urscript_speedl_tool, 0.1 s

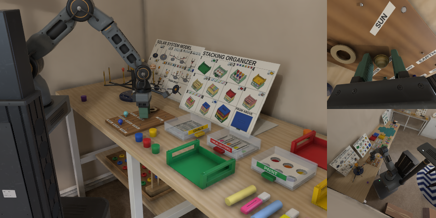R -95 492 1199, 0 100 0, -10 0 -100, 41. Base. Camera 1285, -1 37 93, 100 2 0

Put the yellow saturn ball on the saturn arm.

speedl(in_tool([0.003, -0.004, 0.008, 0.00, 0.00, 0.00]), a=5)
rq_move(144)
set_base([0.000, 0.000, 0.00])
